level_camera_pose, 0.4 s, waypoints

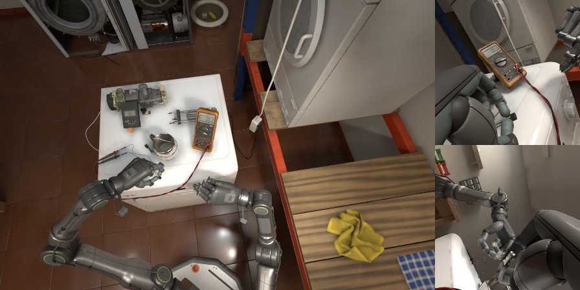R -66 900 197, -74 43 51, -62 -73 -29, 0, tips 19 46 148, 19 67 149, 8 54 75, -12 51 67, -26 49 60. L -225 910 240, 38 91 16, -58 37 -72, 0, tips 21 -45 127, 22 -67 129, 8 -53 77, -12 -50 69, -26 -49 62. Camera 965, 1 93 38, 100 -1 0
R483725299426543551438427471000t500500500i500500500m500500500r500500500l500500500 L444727310538591516442537428000t500500500i500500500m500500500r500500500l500500500

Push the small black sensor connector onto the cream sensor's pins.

Rt504528488i506470486 L463728309556579525457553427000t500497498i500503499
